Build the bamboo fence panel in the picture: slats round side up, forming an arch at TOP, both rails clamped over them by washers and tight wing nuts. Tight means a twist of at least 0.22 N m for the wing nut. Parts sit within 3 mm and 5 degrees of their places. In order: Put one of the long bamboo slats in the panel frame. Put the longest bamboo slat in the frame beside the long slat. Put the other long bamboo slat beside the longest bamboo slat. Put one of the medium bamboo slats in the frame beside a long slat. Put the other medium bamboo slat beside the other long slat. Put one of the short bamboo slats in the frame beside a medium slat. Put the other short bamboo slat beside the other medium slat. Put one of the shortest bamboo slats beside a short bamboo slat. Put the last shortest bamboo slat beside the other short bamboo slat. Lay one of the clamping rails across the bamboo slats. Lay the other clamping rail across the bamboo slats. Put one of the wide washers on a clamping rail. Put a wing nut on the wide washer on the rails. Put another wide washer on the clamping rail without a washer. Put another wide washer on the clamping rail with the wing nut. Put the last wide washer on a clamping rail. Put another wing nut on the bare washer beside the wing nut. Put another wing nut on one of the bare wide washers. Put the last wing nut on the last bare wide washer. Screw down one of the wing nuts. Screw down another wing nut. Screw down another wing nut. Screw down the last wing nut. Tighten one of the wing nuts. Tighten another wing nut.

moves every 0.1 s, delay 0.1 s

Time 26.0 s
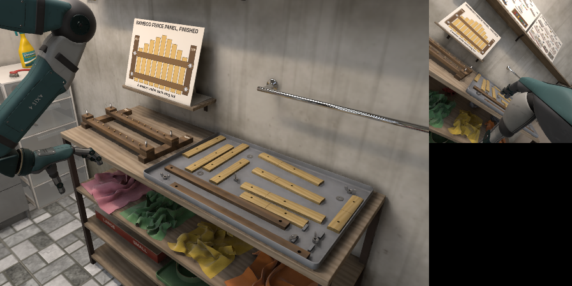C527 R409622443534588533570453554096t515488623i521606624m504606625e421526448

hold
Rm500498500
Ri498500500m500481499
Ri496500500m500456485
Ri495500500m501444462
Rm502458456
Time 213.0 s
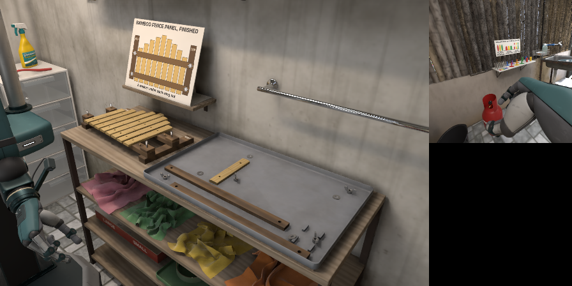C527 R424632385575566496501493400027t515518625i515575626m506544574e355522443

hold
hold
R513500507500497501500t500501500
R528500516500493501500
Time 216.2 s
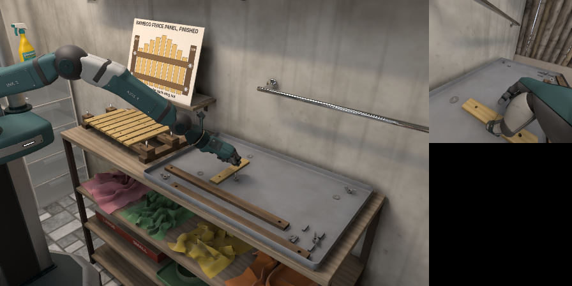C527 R512649508529584547585500448026t516518625i515575626m506544574e398559490

R499507500
R499514500
R499517500
R500515500
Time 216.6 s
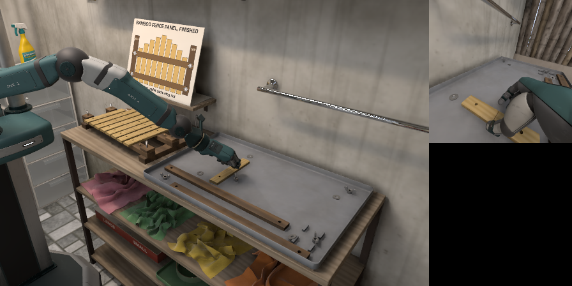C527 R512653508529584547585500448026t516518625i515575626m506544574e398560490

R500511500
R500507499
R500504499
hold
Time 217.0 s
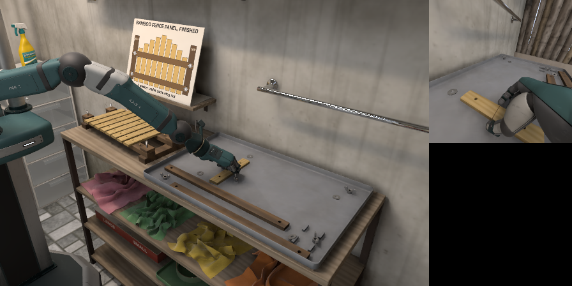C527 R512657508529584547585500448026t516518625i515575626m506544574e399564490

hold
R500501500t499505500i500494500
hold
Rt499505500i500494500
Rt499505500i500494500
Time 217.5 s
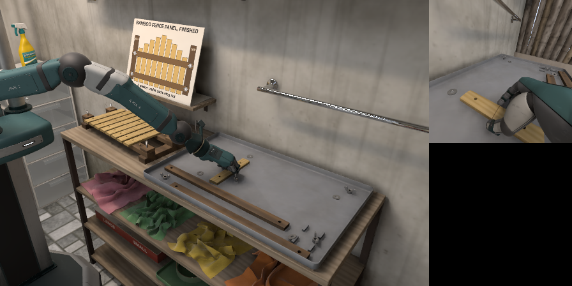C527 R512657508529583547585500448022t516521625i515572626m506544574e399564490

Rt499504499i500495499
R500499500t500511497i501489497m500500498
R500497500t501518495i503482495m500500497
R500492500t501516496i502485496m500500497
R499486500t501510498i501491498m500500497
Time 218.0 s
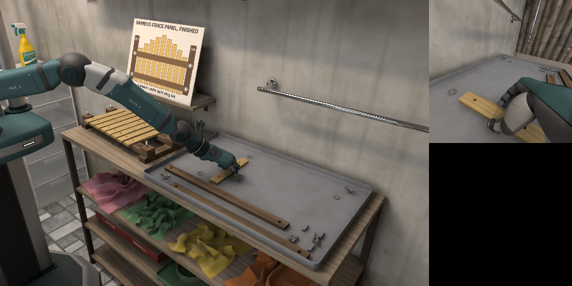C527 R512657508529584547585500448019t515522624i515569625m507544573e399564490

R499482500t500507499i500492498m500500497
R500478500m500500497
R500473500m500500497
R500469500t501508498m500500497
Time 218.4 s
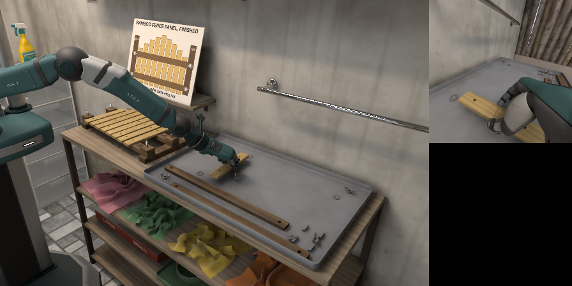C527 R512651508529583547585500448019t515523624i515569625m507544569e398559490

R500470500
R500476500m500500497
R500486500
hold
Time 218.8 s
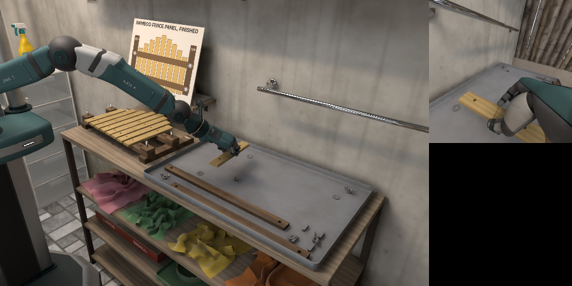C527 R512639508529583547585500448019t515522624i515569625m507544566e395552490

Rm500501498
hold
hold
B493500500
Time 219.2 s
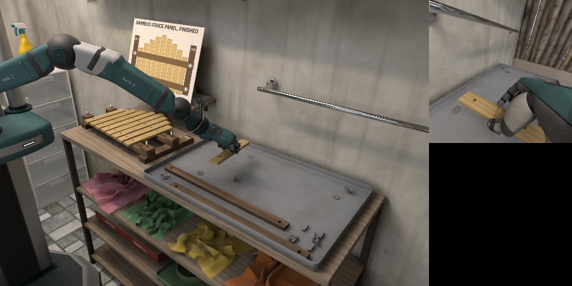C527 R512637508529584547585500448020t515522624i515569625m507545563e395551490

B480500500
B464500501
R498497502500500499500 B452500502
B443500502
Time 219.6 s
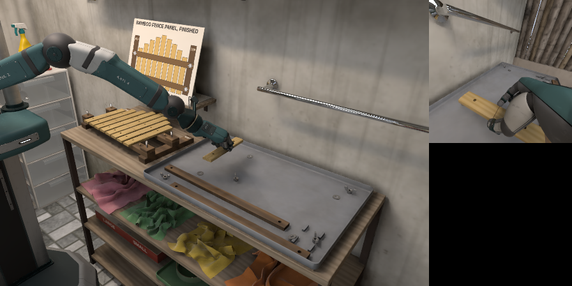C527 R507638513528583547585500448020t515522624i515569625m507545563e389551495

R499500499 B438500502
B437500502
B440500502
B447500502
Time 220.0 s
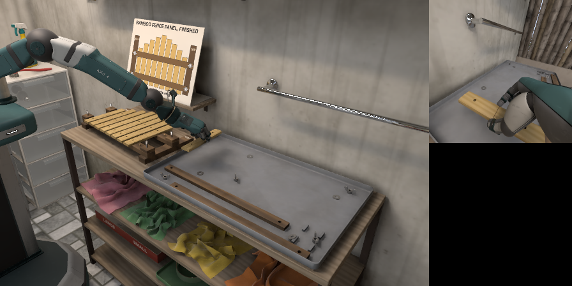C527 R485637532529583547586500448020t515522624i515569625m507545563e370551511

B458500502
B471500501
B485500500
hold
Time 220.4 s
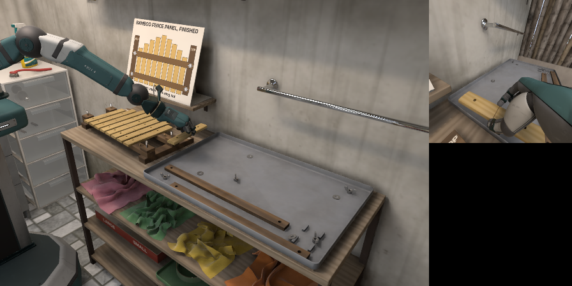C527 R472637543529583547586499449020t515522624i515569625m507545563e356551523

hold
hold
hold
hold
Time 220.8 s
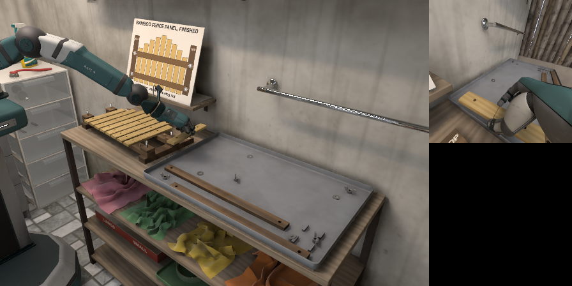C527 R472637543529583547586500449020t515522624i515569625m507545563e355551523

hold
R490495490500502500500
R478489479500503500500
R465482471501505501500t501509499
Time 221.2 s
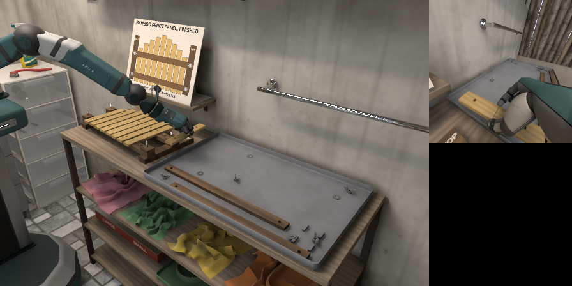C527 R470636540529583547585500447020t515522624i515569625m507545563e354549523

R456480472503506502500t502511498i502490498
R449481487505506503500t502513498i502488497
R446485505506505504500t501515497i502486496
R453497526507503506500t501516496i502484495
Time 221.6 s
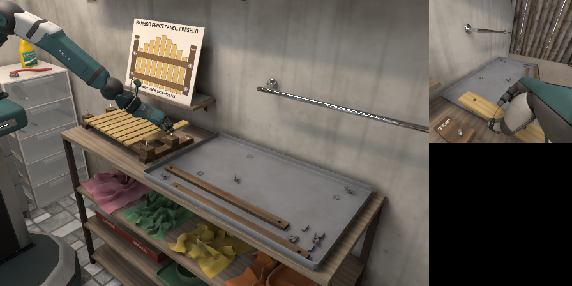C527 R452629532532581549580504441019t516523624i515569625m507545563e344533519

R464509540508501506500t501518496i502482495
R478521538506499505500
R489527526503499503500
R496526513502499502500t501513497i502488497
